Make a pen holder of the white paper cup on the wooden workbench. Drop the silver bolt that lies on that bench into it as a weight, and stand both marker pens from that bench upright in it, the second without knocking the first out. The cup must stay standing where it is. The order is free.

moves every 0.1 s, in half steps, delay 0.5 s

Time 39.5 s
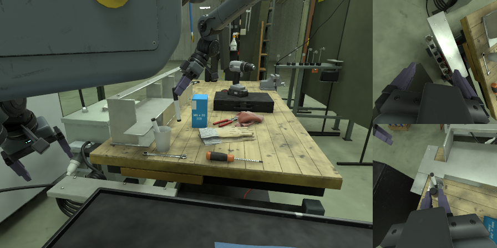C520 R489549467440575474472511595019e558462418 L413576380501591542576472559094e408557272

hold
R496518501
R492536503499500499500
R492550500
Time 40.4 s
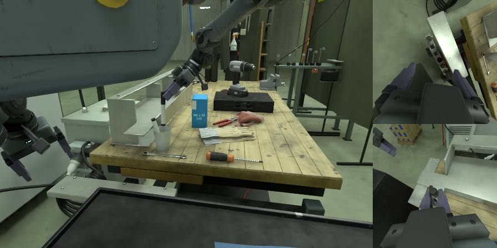C520 R480554467431567472470508595019e556467422 L413576380501591542576472559094e409557272

R501530499
R499520499500500500515
R500510500
hold
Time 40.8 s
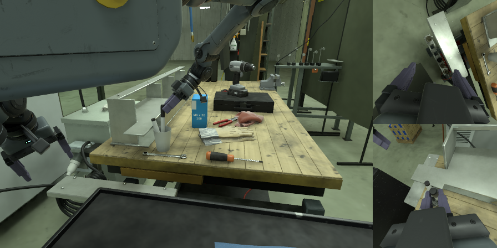C520 R479567466431567472469509595019e552471426 L413576380501591542576472559094e408557272

hold
R500500500
hold
hold
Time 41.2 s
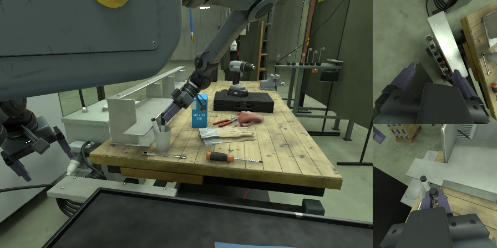C520 R479574466431567472470509595019e549473429 L413576380501591542576472559094e408557272

hold
R509480503
R518454507
R531432514
